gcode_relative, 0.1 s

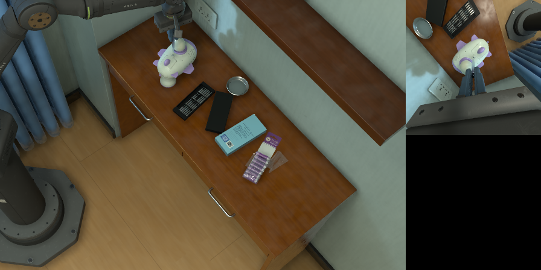R 369 -600 233, -1 0 -100, -53 85 0, 7. Camera -712 -754 1701, 45 1 -89, 11 -99 4

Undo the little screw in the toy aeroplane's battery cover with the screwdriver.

G91 G1 X0.0 Y0.0 Z0.0 A0.0 B0.0 C0.0 S0.0
